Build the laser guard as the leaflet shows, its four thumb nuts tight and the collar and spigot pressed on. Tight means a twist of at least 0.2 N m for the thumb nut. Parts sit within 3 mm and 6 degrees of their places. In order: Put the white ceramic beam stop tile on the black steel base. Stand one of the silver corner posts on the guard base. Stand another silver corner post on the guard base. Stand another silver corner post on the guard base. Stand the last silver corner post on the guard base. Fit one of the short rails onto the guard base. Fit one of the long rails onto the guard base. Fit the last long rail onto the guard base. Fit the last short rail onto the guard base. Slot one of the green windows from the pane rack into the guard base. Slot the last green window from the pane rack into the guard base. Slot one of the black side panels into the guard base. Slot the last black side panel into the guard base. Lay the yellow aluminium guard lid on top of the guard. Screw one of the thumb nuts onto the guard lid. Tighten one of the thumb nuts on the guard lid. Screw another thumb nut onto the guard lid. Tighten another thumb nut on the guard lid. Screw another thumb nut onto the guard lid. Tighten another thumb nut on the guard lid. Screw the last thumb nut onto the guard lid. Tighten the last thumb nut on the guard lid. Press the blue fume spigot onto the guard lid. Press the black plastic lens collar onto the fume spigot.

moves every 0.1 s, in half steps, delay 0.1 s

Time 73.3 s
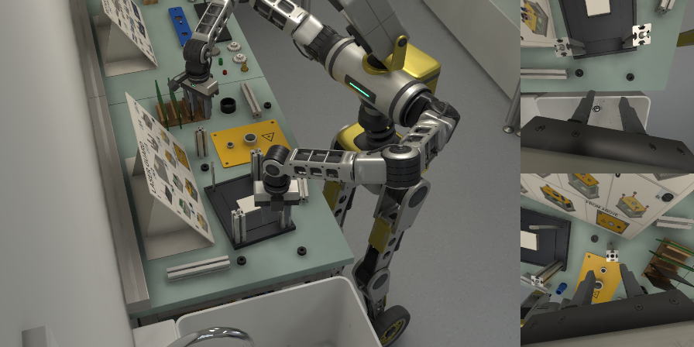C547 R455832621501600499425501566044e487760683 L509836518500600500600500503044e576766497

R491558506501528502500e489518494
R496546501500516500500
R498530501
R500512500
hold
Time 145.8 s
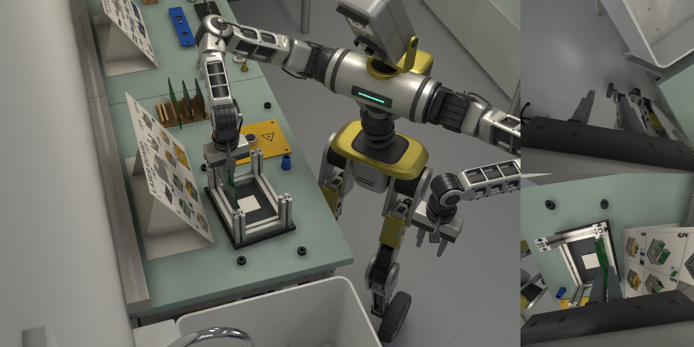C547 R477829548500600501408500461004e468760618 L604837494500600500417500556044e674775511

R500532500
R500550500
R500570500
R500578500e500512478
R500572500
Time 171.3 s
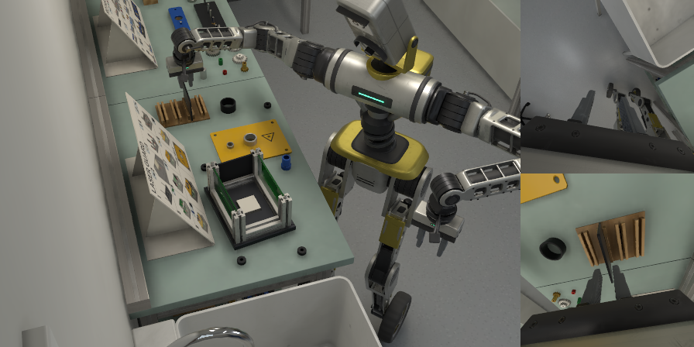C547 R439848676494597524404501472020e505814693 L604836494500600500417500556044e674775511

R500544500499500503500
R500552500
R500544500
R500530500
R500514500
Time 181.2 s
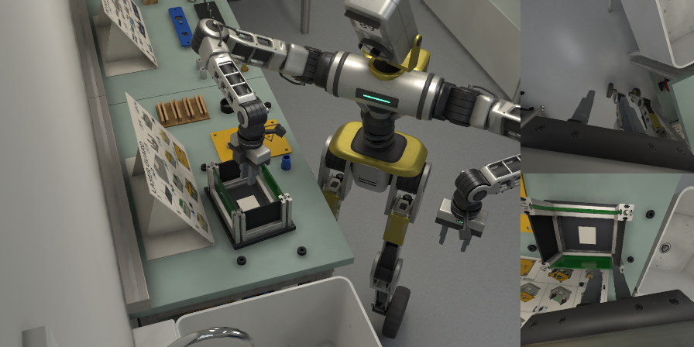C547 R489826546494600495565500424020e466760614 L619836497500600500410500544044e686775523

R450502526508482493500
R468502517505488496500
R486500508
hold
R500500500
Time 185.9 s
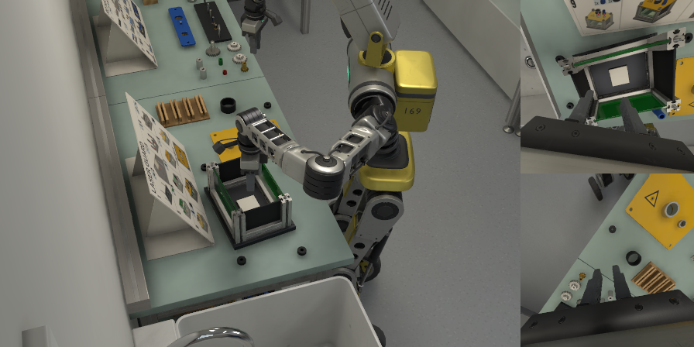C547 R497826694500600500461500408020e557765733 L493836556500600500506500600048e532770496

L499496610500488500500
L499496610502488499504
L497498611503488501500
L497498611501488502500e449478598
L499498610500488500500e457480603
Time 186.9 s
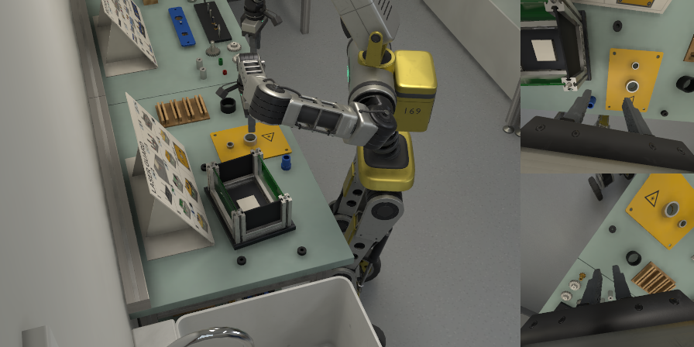C547 R497826694500600500461500408020e557765733 L492835615500600500484500599056e504760547

L497562579503488501500
L497586557503488501500
L498598533500490500500
L499594518500490500500
L498574505
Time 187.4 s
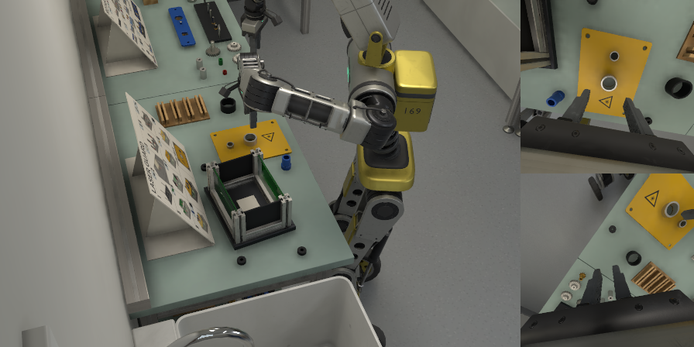C547 R497826694500600500461500408020e557765733 L492853634501600500473501596060e501771568

L499550498501496502500
L499524498
L500508500
hold
hold
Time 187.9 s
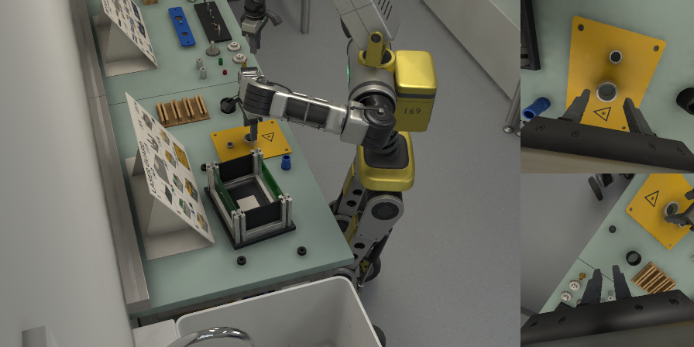C547 R497826694500600500461500408020e557765733 L492865635500600500470500595060e500778571

L499510498500502500500
L499520498
L500532500
L500538500
L500534500
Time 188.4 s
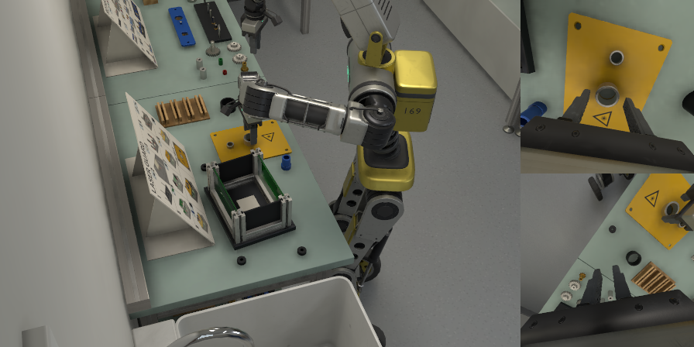C547 R497826694500600500461500408020e557765733 L492870635500600500470500596060e500780572

L500524500
L500512500
hold
hold
L500500500500500500460
L500500500500500500460
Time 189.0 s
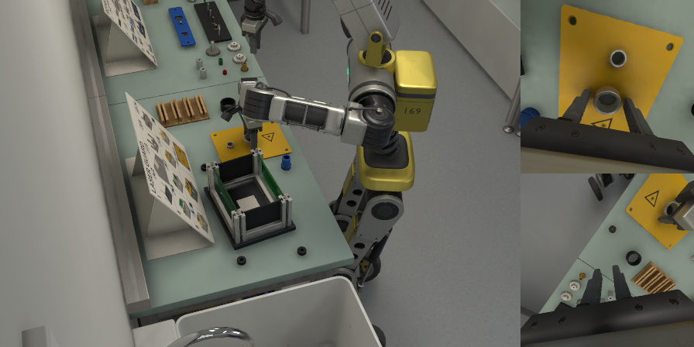C547 R497826694500600500461500408020e557765733 L492874635500600500470500596060e500783573

L500500500500500500460
L500500500500500500490
L500500500500500500490
L500500500500500500490
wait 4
L500484500
L500466500500502500500e502472495
L498436501503514501500
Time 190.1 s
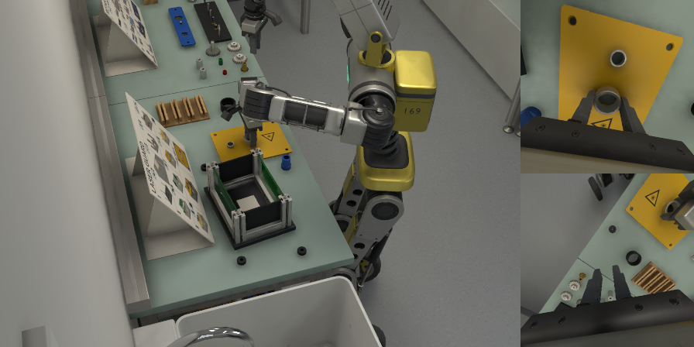C547 R497826694500600500461500408020e557765733 L492872635500600500471500596043e500783573

L499412498500526500500
L500398496500534500500
L501396493500536500500
L501396487500536500500
L498398479500536500500
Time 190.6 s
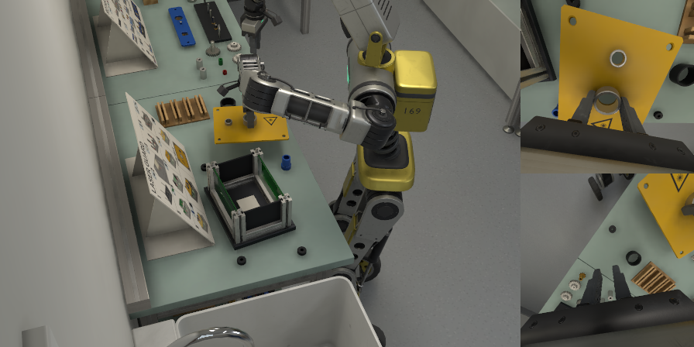C547 R497826694500600500461500408020e557765733 L492849634500600500497500600043e501771567

L498404468500536500500
L499410455500536500500
L499428434500536500500
L499448416500536500500
L499468406500536500500
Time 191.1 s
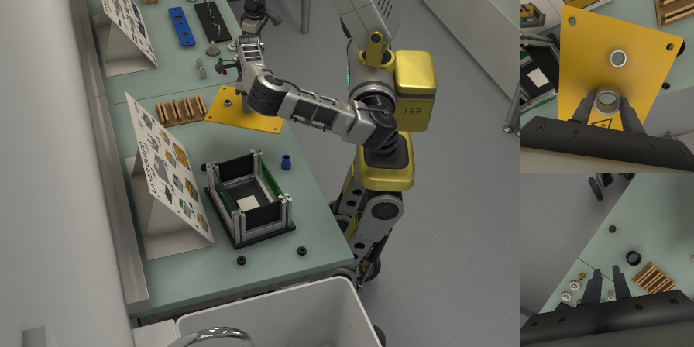C547 R497826694500600500461500408020e557765733 L492827621500600500531500595043e503760553

L497478402500536500500
L498482399500534500500e527502405
L498482399500534500500e532506408
L498484399500536500500e538510412
L498484399498536501500e541514415
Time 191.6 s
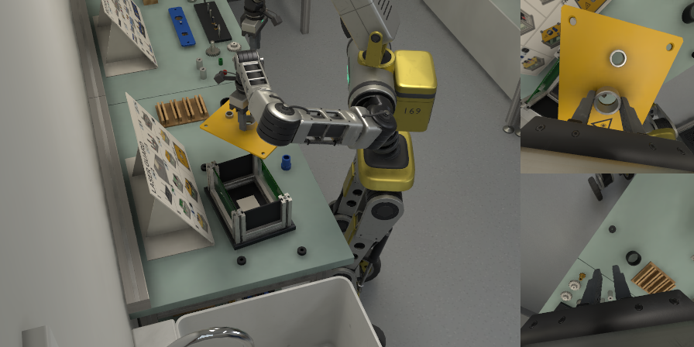C547 R497826694500600500461500408020e557765733 L491822595500600501561499579043e509760527

L498486399498536501500e545518419
L497490402499536498500e549522424
L498508408499534498500e548530431
L498528421500532500500e542536442
L499552444500532500500e527536461
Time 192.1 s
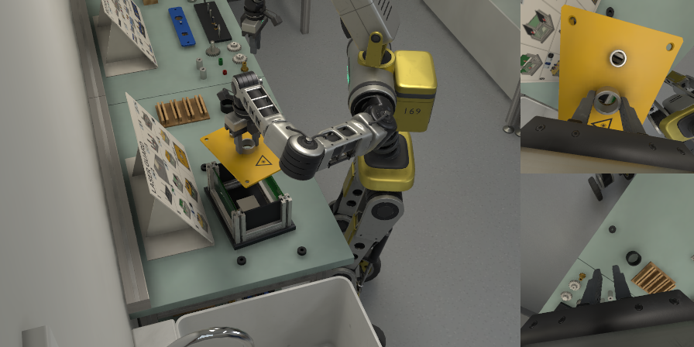C547 R497826694500600500461500408020e557765733 L490822569500600501584500554043e522766506

L500566468500528500500e513536478
L501558487498520501500e503524490
L500540496e497514499
L500516500500502500500e498504501
L501502502
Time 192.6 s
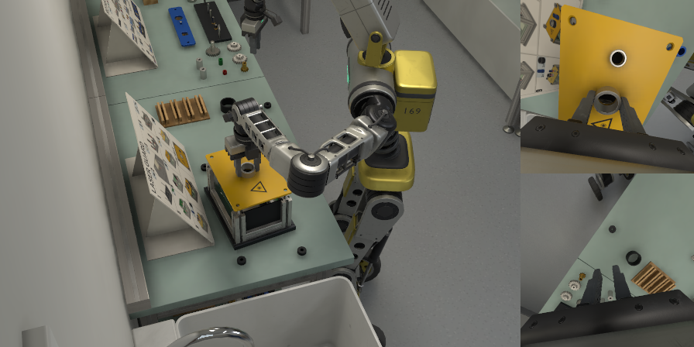C547 R497826694500600500461500408020e557765733 L490836562500600500592500538043e525774500

hold
hold
L500506500
L500516500
L502520499
L502518499
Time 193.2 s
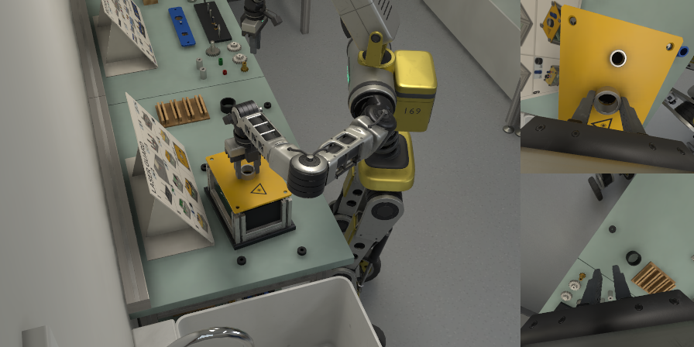C547 R497826694500600500461500408020e557765733 L490839563500600500593500538043e525775500

L502516499
L501514502
hold
hold
L500500500
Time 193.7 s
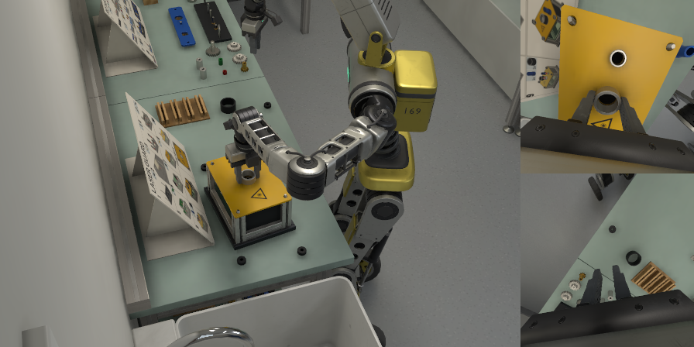C547 R497826694500600500461500408020e557765733 L490843563500600500592500538043e524777500

hold
L500496500
hold
hold
hold
L500500500500500500517
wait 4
L500490500
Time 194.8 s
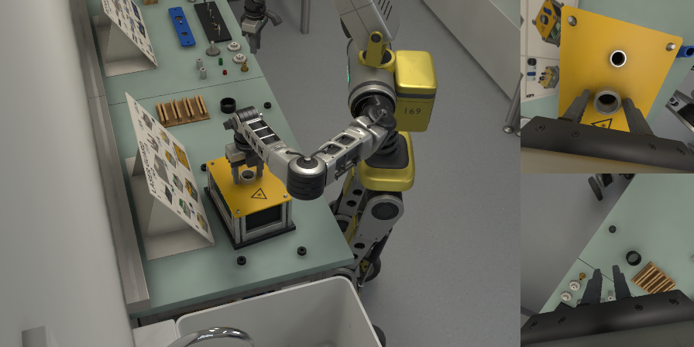C547 R497826694500600500461500408020e557765733 L490843563500600500593500538060e524777500

L500478500
L501456497
L500436494500498500497
L497440477
L496460457499496498500
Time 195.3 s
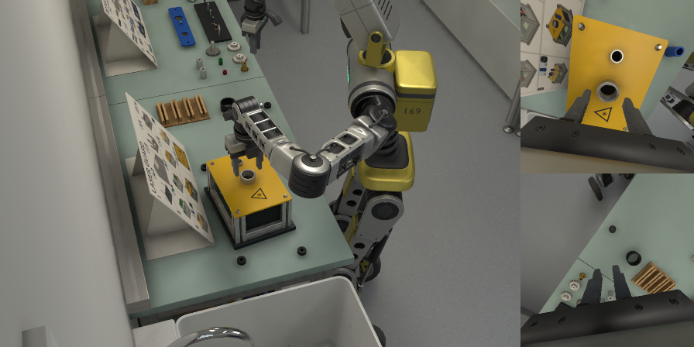C547 R497826694500600500461500408020e557765733 L490832562499600500592500539057e526774499

L494488431499494498500
L491508413500494500495
L491520402498494501500
L490524399498494501497
L490526399500494500500
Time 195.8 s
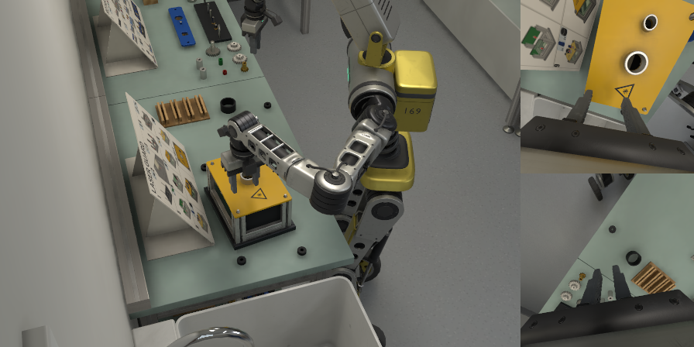C547 R497826694500600500461500408020e557765733 L488831541500600500590500543049e538778491

L490528400500494500500
L492542415
L494560431498496501495
L496578452498494501500
L496592469500492500500e503510501
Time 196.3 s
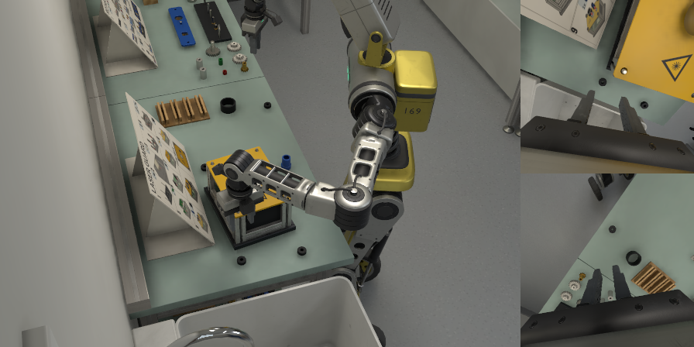C547 R497826694500600500461500408020e557765733 L486843518500600500588500548044e549786485

L498596484500494500500e491506504
L497590493498496501500e484506504
L499570496498496501500
L500548500500498500497
L500524500
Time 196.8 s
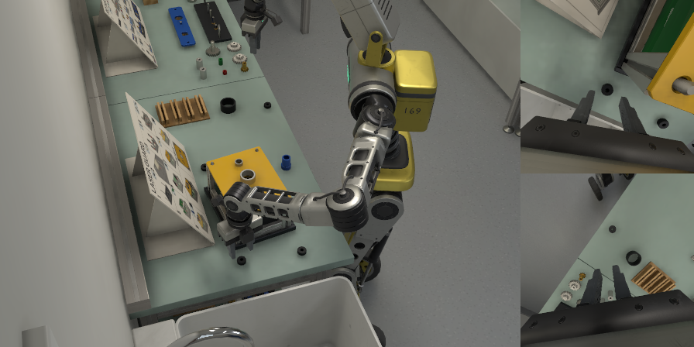C547 R497826694500600500461500408020e557765733 L485866515500600500586500552044e547788485

hold
L500500500
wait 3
L500508500
L500518500501498502500
L500528500
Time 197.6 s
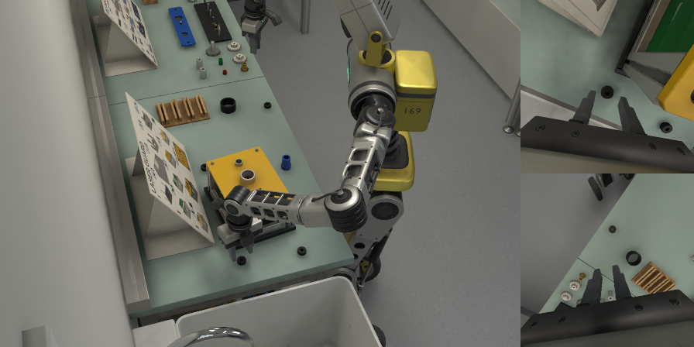C547 R497826694500600500461500408020e557765733 L485868515500600500586500551041e546788486

L500532500
L500528500
L500520500
L500510500
hold
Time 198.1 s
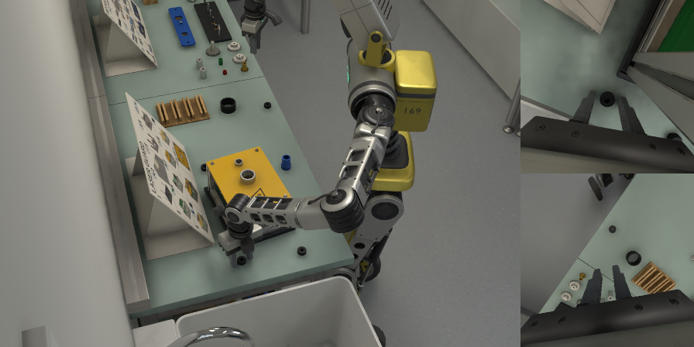C547 R497826694500600500461500408020e557765733 L486875515500600500585500552041e545790486

hold
L500500500500500500460
hold
hold
hold
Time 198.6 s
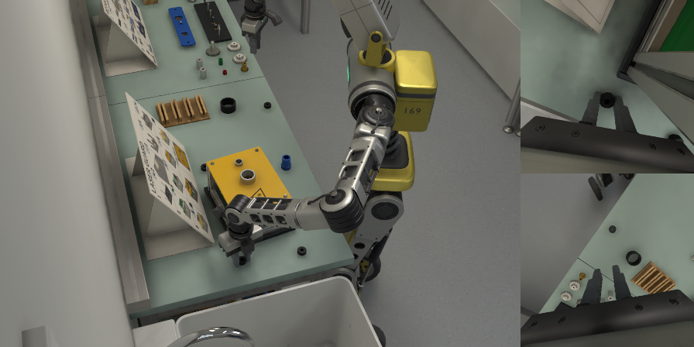C547 R497826694500600500461500408020e557765733 L486876515500600500585500552024e545790487

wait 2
L500484500
L500466500
L501438502500494500500
L501416502500484500500
L499400503502474499500
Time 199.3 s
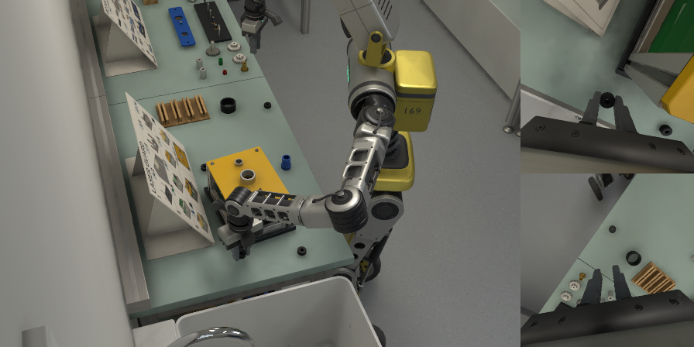C547 R497826694500600500461500408020e557765733 L486866515499600500584501555024e547789486

L500396504502468499500
L499396509499464498500
L499402518499464498500
L497418536500466500500e482472509
L496436553500468500500e472470511
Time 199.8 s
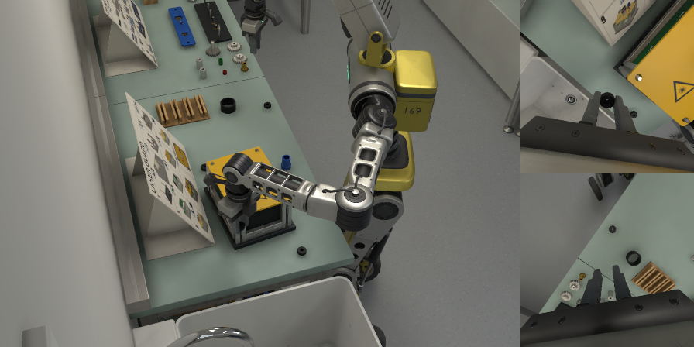C547 R497826694500600500461500408020e557765733 L485839518499600501563500578024e550786485

L494450561500472500500
L496468560501474497500
L494498545500476500500
L497530529500480500500
L499542513500486500500
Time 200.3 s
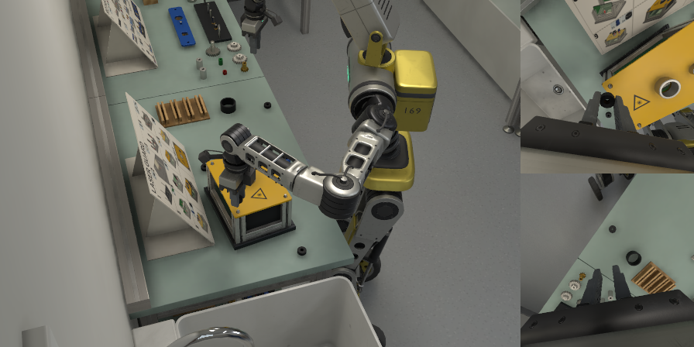C547 R497826694500600500461500408020e557765733 L484832532499600500542501591024e542780488

L500538504
L500522500501498502500
hold
hold
hold
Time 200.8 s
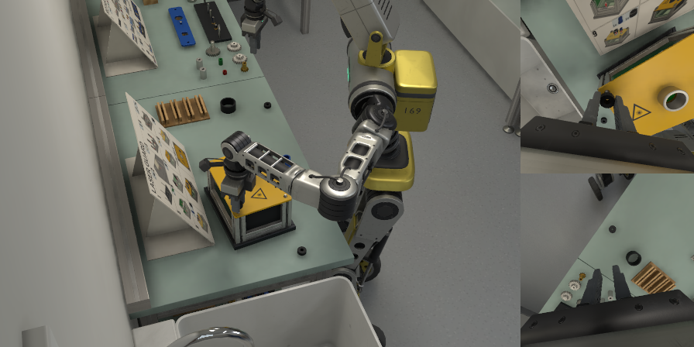C547 R497826694500600500461500408020e557765733 L484838533499600500538500593024e541781488

L500508500501500497500
L500516500
L500518500
L500514500
L500510500
L500504500
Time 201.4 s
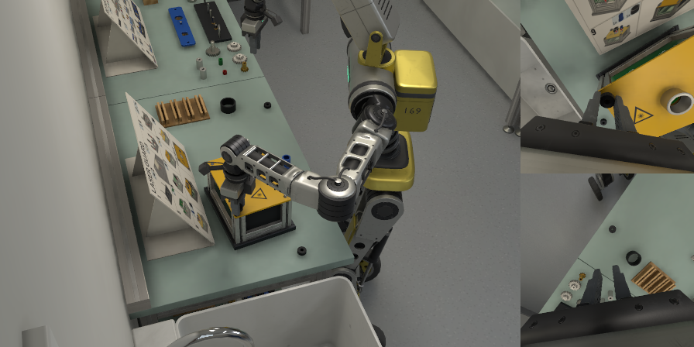C547 R497826694500600500461500408020e557765733 L484841533500600501538499593024e541782488

hold
hold
L500500500500544500500
L500500500500590500500
L500500500500608500500e500498500
L500500500500610500500
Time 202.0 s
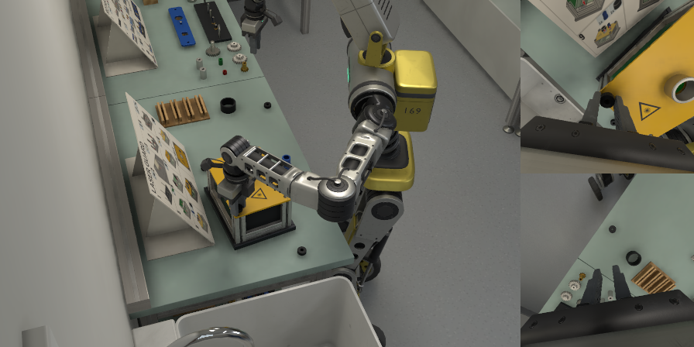C547 R497826694500600500461500408020e557765733 L484842533500600500565500576024e541783488

L500500500500610500500
L500500500500610500500
L500500500500610500500e497496503
L500500500500610500500
L501500502500610500500
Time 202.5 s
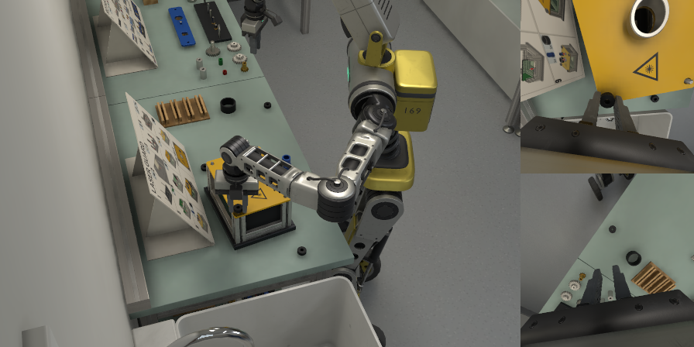C547 R497826694500600500461500408020e557765733 L484842533500600500599500486024e541782489

L501500502500610500500
L502500499500610500500
L502500499500610500500e502496499
L502500499498610501500
L502500499500610500500
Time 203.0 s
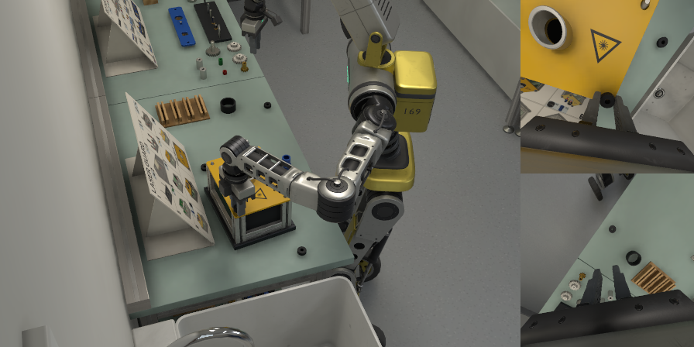C547 R497826694500600500461500408020e557765733 L484842533500600500540500409024e541783489

L502500499500610500500
L502500499500602500500
L502500499500566500500
hold
hold
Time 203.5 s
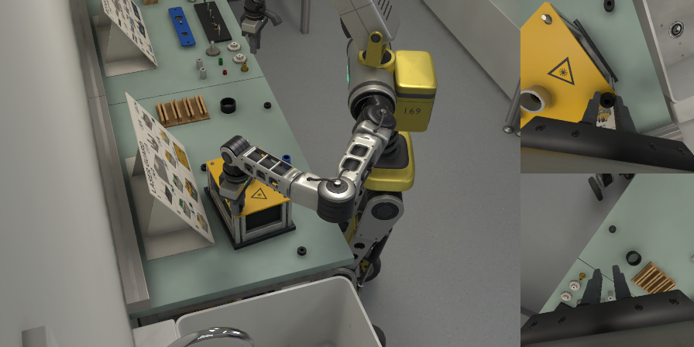C547 R497826694500600500461500408020e557765733 L484842533500600500455500411024e541783488

hold
L502500499500500500510
L502500499500500500509
hold
hold
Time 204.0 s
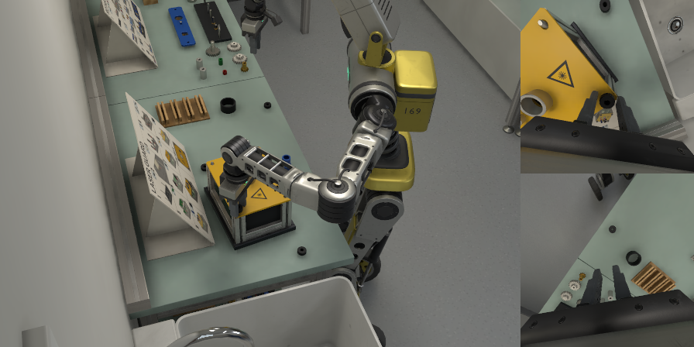C547 R497826694500600500461500408020e557765733 L484842533500600500453500412033e541783488

L498500501500474500500
L500500500500430500500e497492503
L500500500500400500500
L500500500500390500500
L500502500500388500500
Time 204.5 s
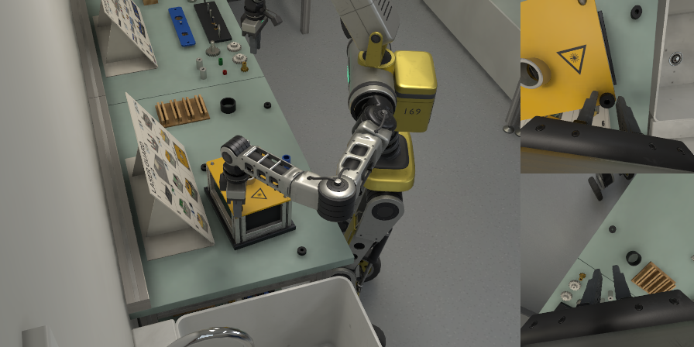C547 R497826694500600500461500408020e557765733 L484842533500600500504500400033e541782488

L500500500500386500500
L500498500500388500500
L500500500500388500500e500496500
L500502500500388500500
L500500500500388500500
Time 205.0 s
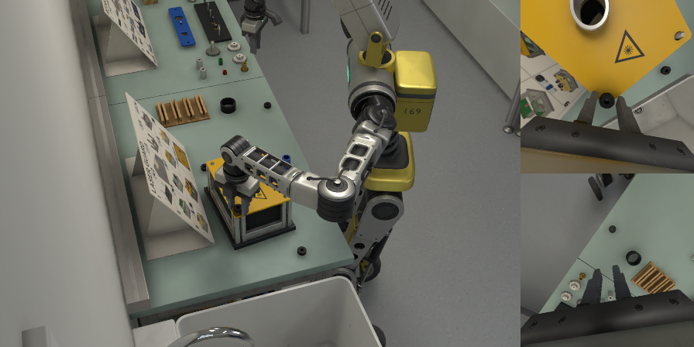C547 R497826694500600500461500408020e557765733 L484842533500600500588500453033e541783489

L500500500500388500500
L500500500500388500500e502494499
L500500500500388500500
L500498500500386500500
L500500500500386500500
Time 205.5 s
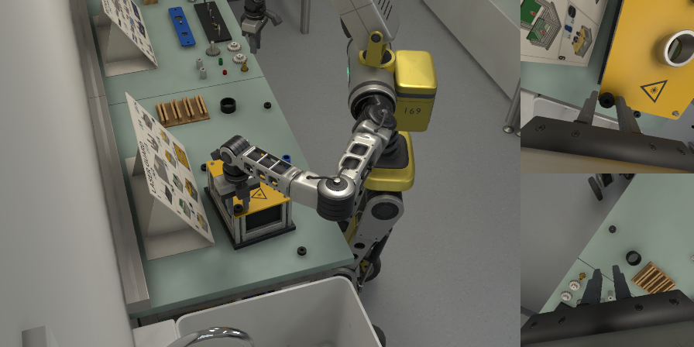C547 R497826694500600500461500408020e557765733 L484842533500600500586500551033e541782489

L500500500500388500500
L500500500500388500500e504494499
L500500500500388500500
L498500501500388500500
L500500500500388500500
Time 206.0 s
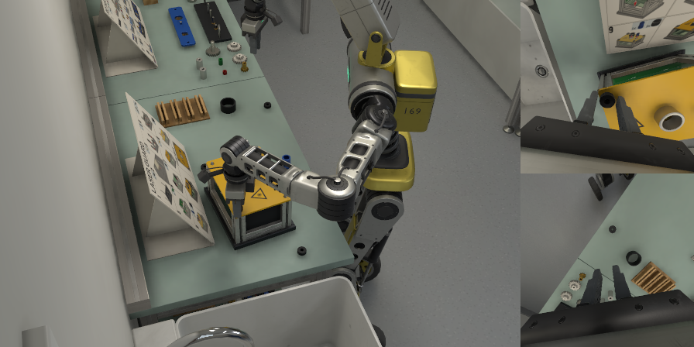C547 R497826694500600500461500408020e557765733 L484842533500600500499500600033e541782489

L500500500500388500500
L500500500500388500500e502496499
L500500500500388500500
L500500500500388500500
L500500500500388500500
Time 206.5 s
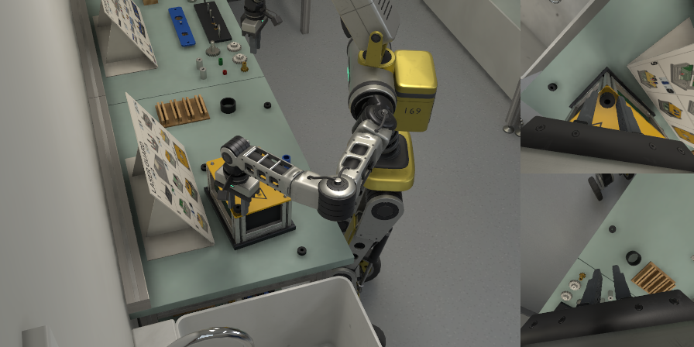C547 R497826694500600500461500408020e557765733 L484842533500600501414499551033e541782488

L500500500500388500500e497494503
L500500500499388498500
L500500500500388500500
L500500500500412500500
L500500500500456500500
